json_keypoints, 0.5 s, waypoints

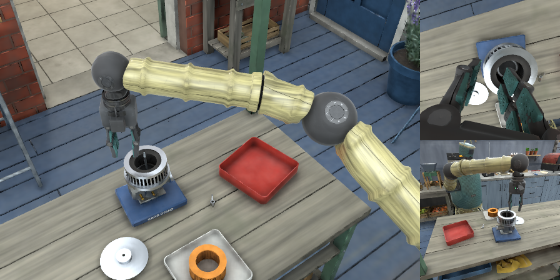R 948 -18 1005, 0 1 -100, -72 -70 -1, 40. Base. Camera 277 428 1808, 46 -53 -71, -75 -66 0
{"arm": {"points": [947.7, -18.7, 1124.9, 969.1, 3.3, 1005.1, 926.3, -38.4, 1004.7]}, "base": [0.0, 0.0, 0.000]}

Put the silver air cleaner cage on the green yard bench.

{"arm": {"points": [948.2, -17.2, 1092.7, 967.7, 2.4, 972.9, 929.2, -35.0, 972.6]}, "base": [0.2, 0.0, 0.000]}
